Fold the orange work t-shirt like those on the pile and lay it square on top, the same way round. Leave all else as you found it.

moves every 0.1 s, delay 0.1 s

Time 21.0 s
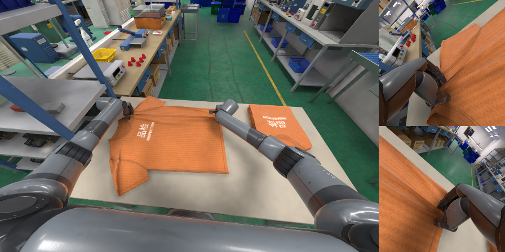C553 R548662393500600501505499600017t517521624i524558625m506552625r487547621e582596287 L398662399500600501495501400023t517481623i525440625m506442624r487448621e408595289 E505552

Rt501513498i499494498m500498499 Lt501489498i500505499m500504499r500502500
Rt501513498i499494498m500498499r500499500 L500505500
Rt501510498 Li500503500
Ri500497499m500498499 Lm500503500r500502500
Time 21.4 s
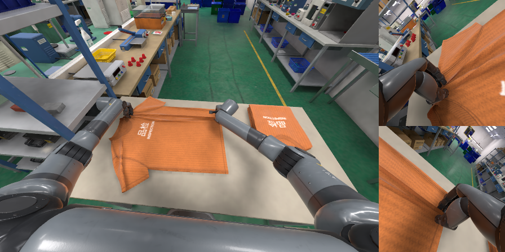C553 R548662393500600500505500600005t517529623i524552623m506550624r487548621e582596287 L398662399500600500495500400008t517470622i524446623m506445624r487448621e408595289 E505552

Rt501507499i500497500 Lt500495500i500503500
Lt500495499m500503499r500502500
Rt501507499m500498500 Lt500494499i500503499m500504499r500502500
Rt501508498i500497499m500497500 Li500504499m500504499r500502500
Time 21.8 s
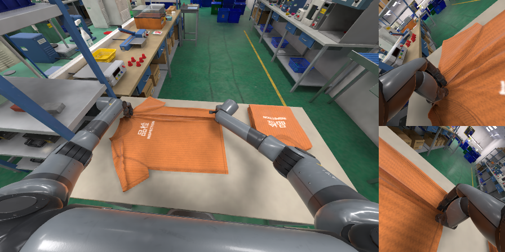C553 R548662392500600500505500600002t517531623i524550624m506549624r487547621e582596287 L398662399500600500495500400005t517468623i524448624m506446624r487450621e408595289 E505552

Ri500496499
Rt501509498m500496499 Lt501493498i500504499m500504499
Rt502518495i499491497m500494498 Lt502484495i499508497m500507498
Rt503528490i499486494m500491496 Lt503475491i499514494m500509497
Rt503530488i499485493m500491495 Lt503473490i499514493m500510496
Ri499484493 Lt503473489i499515493
